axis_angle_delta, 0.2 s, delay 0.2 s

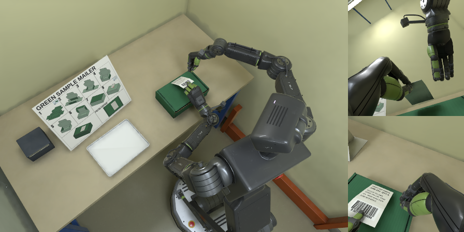R 613 -89 156, -24 33 -92, 96 20 -18, 0, tips 15 41 124, 21 51 126, 4 50 125, -12 51 122, -28 90 109. L 532 -27 162, 95 5 -32, -31 -19 -93, 0, tips 15 -39 124, 17 -51 125, 6 -44 66, -10 -41 59, -22 -40 53. Base. Camera -40 476 1280, 35 -28 -89, -47 -88 8

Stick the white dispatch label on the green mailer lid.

right position: 0.0 0.0 0.0; thumb: 0.1 0.5 -0.2; index: 0.0 -0.4 -0.2; middle: 0.0 0.0 0.0; ring: 0.0 0.1 0.0; little: 0.0 0.0 0.0
left position: -0.6 0.1 -2.5; rotation: -0.26 0.94 -0.21 4.8; thumb: 0.1 -0.5 -0.2; index: 0.1 0.4 -0.1; middle: 0.0 0.0 0.0; ring: 0.0 0.0 0.0; little: 0.0 0.0 0.0
base: 0.0 0.0 0.0
